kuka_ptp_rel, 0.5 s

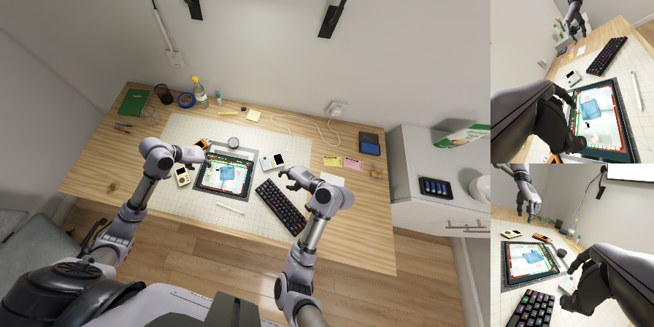R joints 2 -9 118 35 -90 -34, 439 -90 192, -2 32 -95, 69 69 22, 25, tips 15 19 124, 23 74 125, 5 44 74, -11 40 66, -27 37 60. L joints -6 29 123 54 -84 -37, 399 279 183, 1 1 -100, -55 84 0, 35, tips 15 -12 124, 24 -81 126, 5 -43 74, -11 -40 66, -27 -38 59. Torso joints 523. Base. Camera 213 17 870, 35 11 -93, 29 -96 0

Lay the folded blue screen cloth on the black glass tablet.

R: PTP_REL {A1 -0.07, A2 -0.24, A3 0.00, A4 -0.16, A5 -0.01, A6 -0.11}
R: GRIP(24.8)
L: PTP_REL {A1 -1.09, A2 2.73, A3 1.18, A4 1.77, A5 1.45, A6 1.33}
L: GRIP(35.2)
